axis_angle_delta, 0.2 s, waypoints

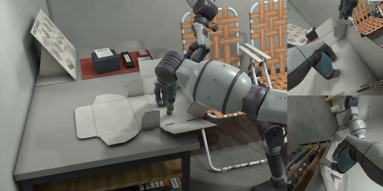R 530 -122 919, 63 0 -78, -1 100 0, 27, tips 22 35 152, 30 82 154, 6 83 153. L 672 27 823, 0 0 -100, -5 100 0, 46, tips 22 -25 153, 29 -92 154, 6 -93 154. Base. Camera 956 1006 1470, -17 -85 -50, -97 23 -6

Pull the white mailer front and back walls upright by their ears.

right position: 3.5 -0.3 -4.0; rotation: 0.57 -0.57 0.59 0.2; gripper: 3.6; thumb: -0.1 -0.6 0.1; index: 0.0 0.4 0.1; middle: 0.1 0.3 0.1
left position: -0.1 0.2 -0.8; rotation: 0.98 0.17 -0.14 0.5; gripper: 4.8; thumb: 0.0 0.2 0.0; index: 0.1 0.0 0.0; middle: 0.0 0.0 0.0
base: 0.0 0.0 0.0
